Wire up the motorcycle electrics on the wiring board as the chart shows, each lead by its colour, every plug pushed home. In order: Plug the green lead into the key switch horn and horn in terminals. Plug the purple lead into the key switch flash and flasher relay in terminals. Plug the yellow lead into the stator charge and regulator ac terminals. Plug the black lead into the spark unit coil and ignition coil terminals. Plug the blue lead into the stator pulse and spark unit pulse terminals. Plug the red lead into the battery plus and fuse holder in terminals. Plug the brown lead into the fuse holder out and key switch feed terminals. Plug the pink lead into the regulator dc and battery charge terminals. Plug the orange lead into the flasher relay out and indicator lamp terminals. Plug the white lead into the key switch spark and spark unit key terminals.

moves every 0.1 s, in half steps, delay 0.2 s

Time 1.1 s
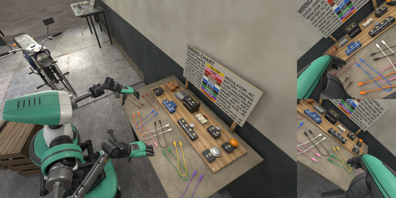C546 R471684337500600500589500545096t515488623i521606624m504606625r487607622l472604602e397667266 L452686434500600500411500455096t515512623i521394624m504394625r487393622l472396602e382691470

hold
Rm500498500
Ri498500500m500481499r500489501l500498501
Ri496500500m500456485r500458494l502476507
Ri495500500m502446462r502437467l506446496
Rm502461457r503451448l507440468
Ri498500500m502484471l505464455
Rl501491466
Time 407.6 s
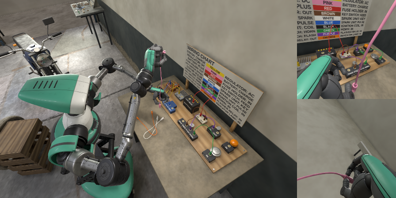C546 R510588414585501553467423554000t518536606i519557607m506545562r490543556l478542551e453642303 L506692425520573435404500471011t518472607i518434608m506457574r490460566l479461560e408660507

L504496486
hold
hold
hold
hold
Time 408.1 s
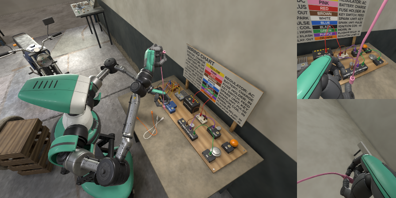C546 R510588414585500553467423554000t518536606i519557607m506545562r490543556l478542551e453642303 L508692421520573435404500471011t518472607i518434608m506457574r490460566l479461560e413659504

hold
hold
hold
hold
hold
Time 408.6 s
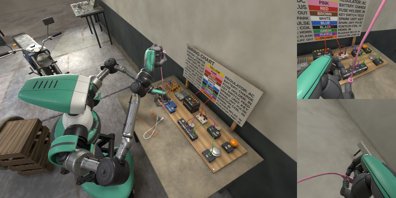C546 R510588414585500553467423554000t518536606i519557607m506545562r490543556l478542551e453642303 L508692421520573435404500471011t518472607i518434608m506457574r490460566l479461560e413659505

hold
hold
hold
hold
hold
hold
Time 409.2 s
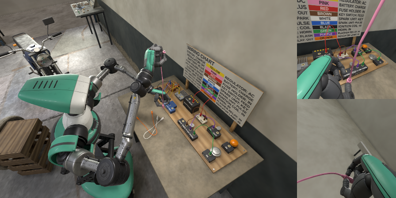C546 R510588414585500553467423554000t518536606i519557607m506545562r490543556l478542551e453642303 L508692421520573435404500471011t518472607i518434608m506457574r490460566l479461560e413659505

hold
hold
hold
hold
hold
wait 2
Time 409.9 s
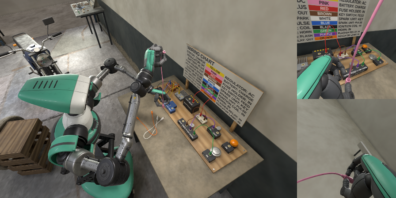C546 R510588414585500553467423554000t518536606i519557607m506545562r490543556l478542551e453642303 L508692421520573435404500471011t518472607i518434608m506457574r490460566l479461560e413659505

hold
hold
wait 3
Rt503515493
hold
hold
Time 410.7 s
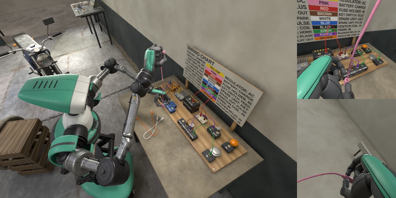C546 R510588414585500553467423554000t518536606i519556607m506545562r490543556l478542551e453642303 L508692421520573435404500471011t518472607i518434608m506457574r490460566l479461560e413659505

hold
hold
hold
hold
hold
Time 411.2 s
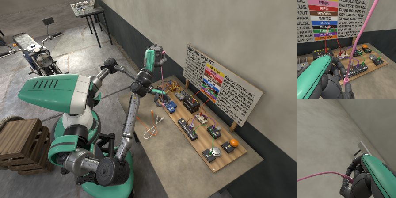C546 R510588414585500553467423554000t519536606i519556607m506545562r490543556l478542551e453642303 L508692421520573435404500471011t518472607i518434608m506457574r490460566l479461560e413659505

hold
hold
hold
hold
hold
hold
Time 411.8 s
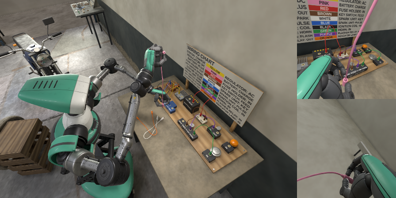C546 R510588414585500553467423554000t519536606i519556607m506545562r490543556l478542551e453642303 L508692421520573435404500471011t518472607i518434608m506457574r490460566l479461560e413659505

hold
L494498500
L487498503e491492504
L489498503
hold
hold
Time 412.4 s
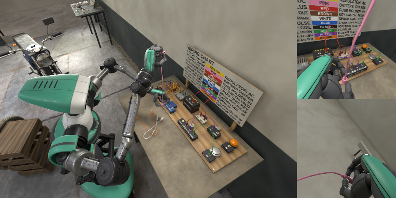C546 R510588414585500553467423554000t519536606i519556607m506545562r490543556l478542551e453642303 L506691422520573435404500471011t518472607i518434608m506457574r490460566l479461560e411658505

hold
hold
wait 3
L496500501
L493500502
hold
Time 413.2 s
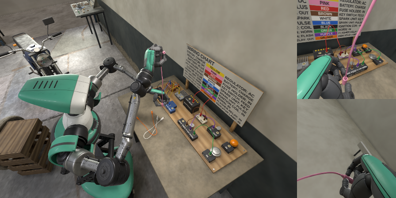C546 R510588414585500553467423554000t519536606i519556607m506545562r490543556l478542551e453642303 L506691422520573435404500471011t518472607i518434608m506457574r490460566l479461560e411658505

L498498501
hold
hold
Rt500516492
hold
hold
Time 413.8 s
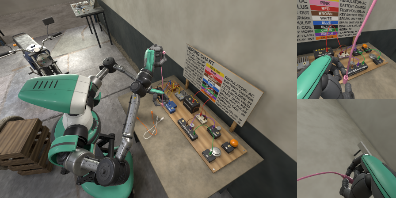C546 R510588414585500553467423554000t519536606i519556607m506545562r490543556l478542551e453642303 L506691422520573435404500471011t518472607i518434608m506457574r490460566l479461560e410658506

hold
Lt500499500i500501500
Lt500495500i500505500
L500500500i500505500
Li500505500
Li501505500
Lt500499500i501506500
